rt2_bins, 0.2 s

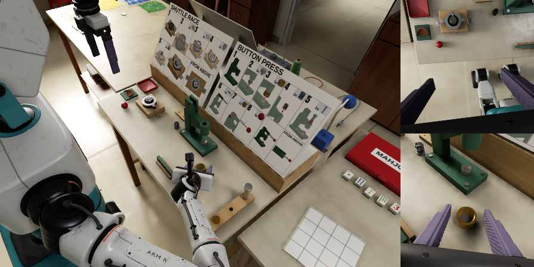R 472 -158 24, 63 43 -64, 56 -83 0, 62. L 379 225 343, 0 0 -100, 0 -100 0, 128. Base. Camera 107 -556 833, 44 49 -75, 74 -67 0

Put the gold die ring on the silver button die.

0 127 128 128 128 128 128 147 128 128 128 128 128 128 0 128 128 128
